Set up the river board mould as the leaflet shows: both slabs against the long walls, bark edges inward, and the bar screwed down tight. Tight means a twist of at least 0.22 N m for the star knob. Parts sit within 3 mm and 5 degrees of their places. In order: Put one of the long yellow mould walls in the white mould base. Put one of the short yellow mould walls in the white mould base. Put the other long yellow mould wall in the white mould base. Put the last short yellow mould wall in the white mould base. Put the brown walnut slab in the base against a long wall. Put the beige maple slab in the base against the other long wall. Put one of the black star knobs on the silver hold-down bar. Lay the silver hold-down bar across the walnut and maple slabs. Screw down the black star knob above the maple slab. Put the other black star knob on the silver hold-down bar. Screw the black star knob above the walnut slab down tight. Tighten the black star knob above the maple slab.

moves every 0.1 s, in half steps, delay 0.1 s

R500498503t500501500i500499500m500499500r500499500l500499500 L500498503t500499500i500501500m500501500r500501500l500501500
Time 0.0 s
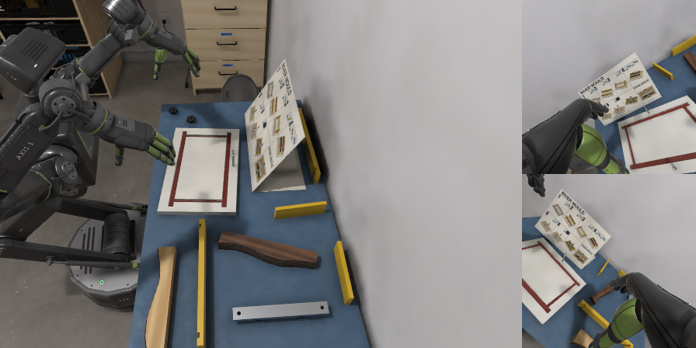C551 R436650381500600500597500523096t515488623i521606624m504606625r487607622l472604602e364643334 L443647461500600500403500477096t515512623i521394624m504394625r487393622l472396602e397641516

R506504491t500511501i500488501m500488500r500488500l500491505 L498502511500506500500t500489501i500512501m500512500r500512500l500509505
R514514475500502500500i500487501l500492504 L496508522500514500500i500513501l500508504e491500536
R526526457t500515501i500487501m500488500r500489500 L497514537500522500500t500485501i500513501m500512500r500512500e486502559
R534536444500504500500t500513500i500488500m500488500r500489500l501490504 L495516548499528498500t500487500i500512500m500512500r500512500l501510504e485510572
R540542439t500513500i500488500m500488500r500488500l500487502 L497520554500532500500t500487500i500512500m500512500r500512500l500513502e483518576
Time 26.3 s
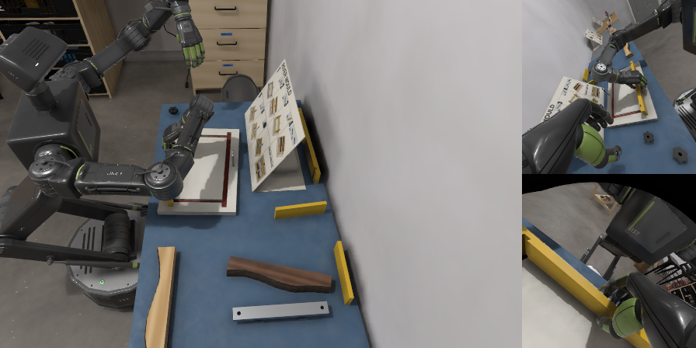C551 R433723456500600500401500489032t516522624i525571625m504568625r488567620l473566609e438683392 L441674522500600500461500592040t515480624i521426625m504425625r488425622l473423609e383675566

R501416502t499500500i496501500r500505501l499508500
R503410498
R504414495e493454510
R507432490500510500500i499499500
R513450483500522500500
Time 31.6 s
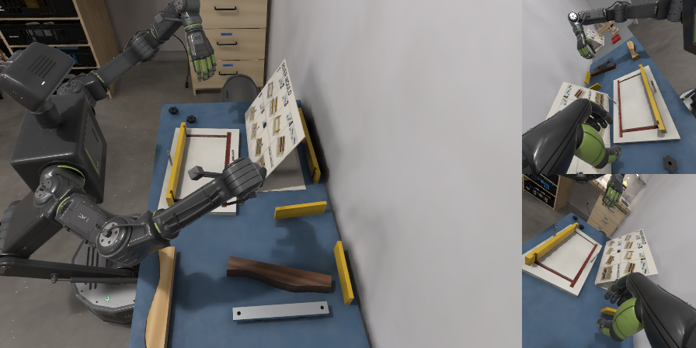C551 R496679374500600500513500599034t515522624i521571625m504572625r488572621l472574609e433665331 L454674501500600500461500592040t515480624i521426625m504425625r488425622l473423609e397675544

R499498498 B520439499
B520439499
B519441500
B518446500
B516452500
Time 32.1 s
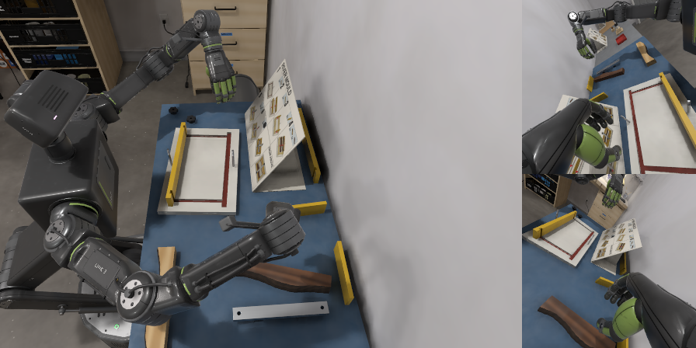C551 R514679344500600500513500599034t515522624i521571625m504572625r488572621l472574609e451665301 L472674470500600500461500592040t515480624i521426625m504425625r488425622l473423609e415676514

B513459500
B511467500
B508477500
B504487500
hold
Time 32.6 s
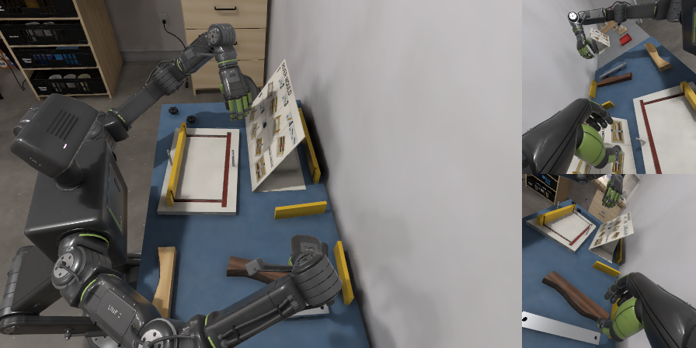C551 R525679325500600500513500599034t515522624i521571625m504572625r488572621l472574609e462665282 L484673451500600500461500592040t515480624i521426625m504425625r488425622l473423609e426676496

hold
hold
hold
hold
hold
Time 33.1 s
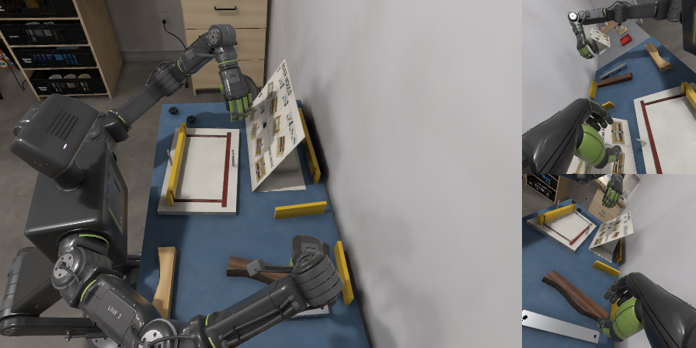C551 R525679325501600500513500599034t515522624i521571625m504572625r488572621l472574609e463665281 L484674451500600500461500592040t515480624i521426625m504425625r488425622l473423609e427676495

hold
hold
hold
hold
Lt500501500i500499500
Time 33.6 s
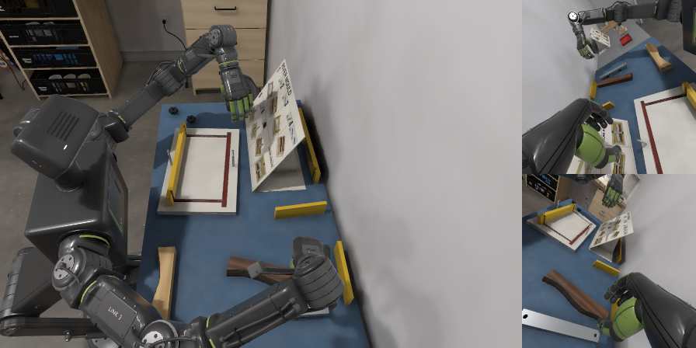C551 R526679324501600500513500599034t515522624i521571625m504572625r488572621l472574609e463665281 L484674451500600500461500592040t515481624i521426625m504425625r488425622l473423609e427675494

Lt500506501i500492502m500497501r500504499
Lt500516501i501485502m501487502r501520489l502511498
Lt500524500i502475500m501476501r502534468l504528487
Lt500526498i502477498m502473500r502530452l506537465
Li502484496m502481498r502515459l505526456
Lr501502476l502510465
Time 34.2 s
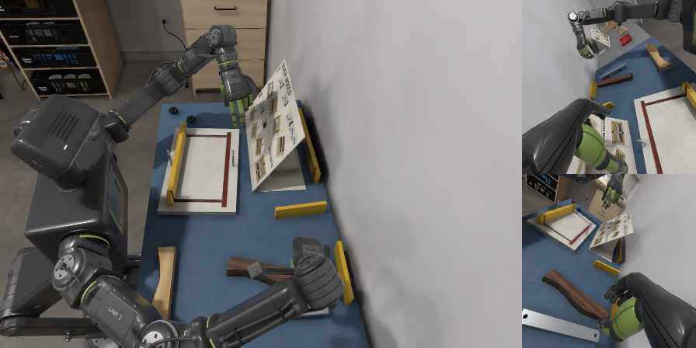C551 R526679324501600500513500599034t515522624i521571625m504572625r488572621l472574609e463665281 L484674451500600500461500592093t515507624i523398626m506399627r490461582l478458586e427675494

hold
Lm500499500r500499497
L498498497t500490501i500503500m500507500l500499498
L504500478502502496500t500484501i500509500m500513500r500500499
L513504456503504493500t500485501
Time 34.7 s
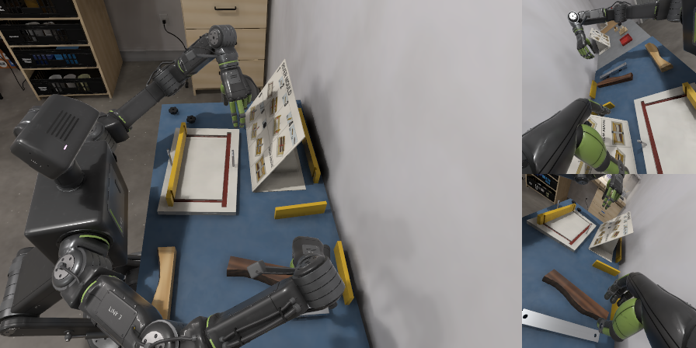C551 R526679325501600500513500599034t515522624i521571625m504572625r488572621l472574609e463665281 L484674450500600500461500592092t515507624i523401627m507398625r490460567l479461560e427675494

L521508436503504488500t500488500m500512500
L527512424504506485500t500486500i500506499m500512500
L530514422504506485500t500486500i500510499m500512500
L532518425504506485500t500487500i500511500m500512500
L536522427506506484500t500491500i500511500m500512500e530502469
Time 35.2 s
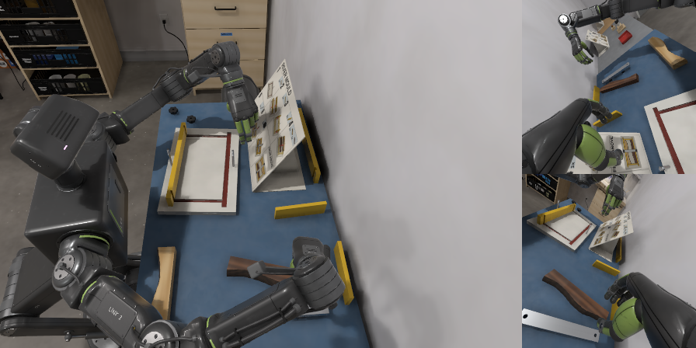C551 R526679324500600500513500599034t515522624i521571625m504572625r488572621l472574609e463665281 L492677431512599504466501594053t515485624i523415625m507417625r490460566l479461560e434676488

L538526429504506482500t500498500i500512500m500506500
L540530429504508482500t500499500i500505500m500505500
L544534434504508482500t500499500i500505500m500503500
L544538441506508481500t500497500i500501500m500502500
L542540448506508478500t501489498i500506499m500505499r500500498l500500498
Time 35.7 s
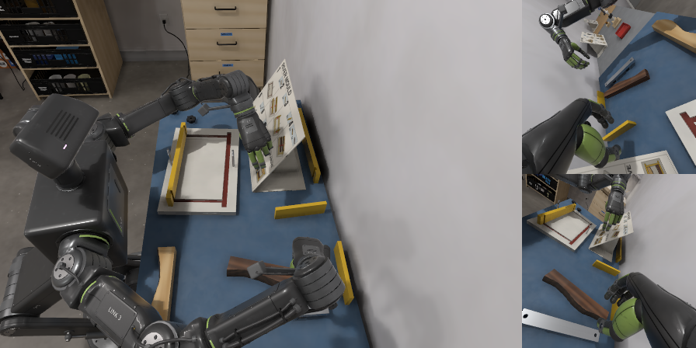C551 R526679324500600500513500599034t515522624i521571625m504572625r488572621l472574609e463665281 L505686412528596507473501596037t515479624i523426625m507428625r490460566l479461560e443678478

L545546456505508477500t500496500i500502500m500502500r500500499l501500500
L549550462505508477500t500502500m500500501r499500500
L552554470506506474500m500498501r500500501l500500501e513528481
L553554474506504471500
L554558483505504472500t500501500
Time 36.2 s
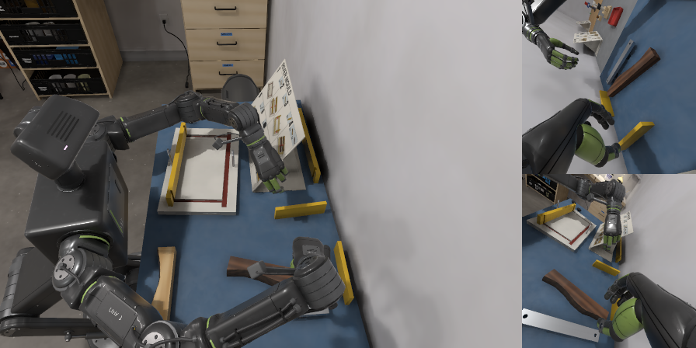C551 R526679324500600500513500599034t515522624i521571625m504572625r488572621l472574609e463665281 L520700401549586511479500598033t515477624i523429625m507429626r490460566l479461560e448685471

L552558487503504473500
L548558495503504476500
L544552500503504480500
L534540503504502485500
L521526502502502489500
